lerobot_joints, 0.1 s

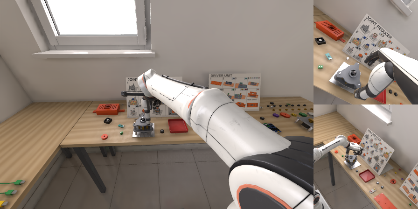R joints -22 -5 106 -33 53 17, 586 175 146, 0 0 -100, 100 -1 0, 115, tips 21 -1 176, 34 134 178, 9 135 178, -14 57 94, -30 55 84. Torso joints 280. Base. Camera 30 153 586, 83 -4 -56, -5 -100 0
{"j1.pos": -21.6, "j2.pos": -4.7, "j3.pos": 105.5, "j4.pos": -32.9, "j5.pos": 53.3, "j6.pos": 17.5, "grip.pos": 84, "thumb_x.pos": 20.8, "thumb_y.pos": -1.5, "thumb_z.pos": 176.4, "index_x.pos": 34.0, "index_y.pos": 134.5, "index_z.pos": 178.1, "middle_x.pos": 8.7, "middle_y.pos": 134.9, "middle_z.pos": 178.1, "ring_x.pos": -13.8, "ring_y.pos": 57.4, "ring_z.pos": 93.6, "little_x.pos": -30.0, "little_y.pos": 55.3, "little_z.pos": 84.3, "t1.pos": 280.0, "forward.pos": 0.0, "left.pos": 0.0, "turn_left.pos": 0.0}

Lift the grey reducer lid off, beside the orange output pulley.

{"j1.pos": -24.7, "j2.pos": -2.1, "j3.pos": 103.1, "j4.pos": -34.9, "j5.pos": 53.9, "j6.pos": 21.1, "grip.pos": 84, "thumb_x.pos": 20.8, "thumb_y.pos": -1.7, "thumb_z.pos": 176.4, "index_x.pos": 33.9, "index_y.pos": 134.9, "index_z.pos": 178.0, "middle_x.pos": 8.7, "middle_y.pos": 135.7, "middle_z.pos": 178.0, "ring_x.pos": -13.8, "ring_y.pos": 56.9, "ring_z.pos": 92.9, "little_x.pos": -30.0, "little_y.pos": 55.6, "little_z.pos": 84.6, "t1.pos": 280.0, "forward.pos": -0.2, "left.pos": -0.1, "turn_left.pos": 0.0}
